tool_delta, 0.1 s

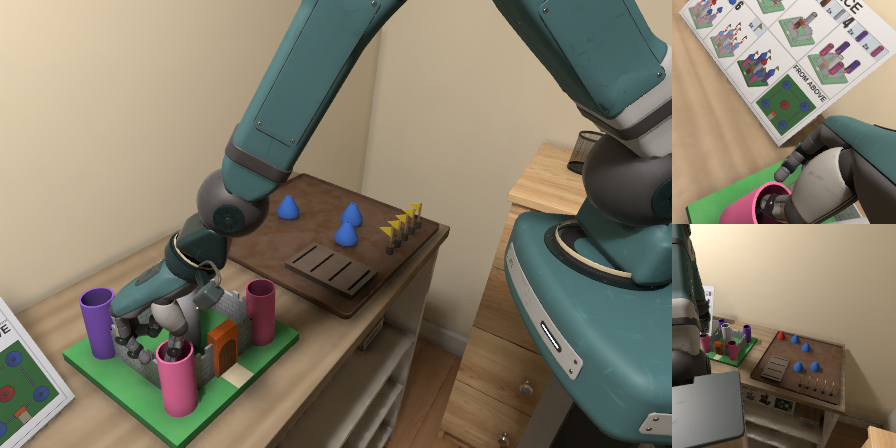R -186 452 408, 8 99 -7, -99 8 6, 8, tips 15 29 124, 16 62 125, 6 44 69. Base. Camera 557, 4 51 86, 100 -9 0

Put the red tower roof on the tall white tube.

R500500500500500500501t500499500i499502501m500500503 B500500500
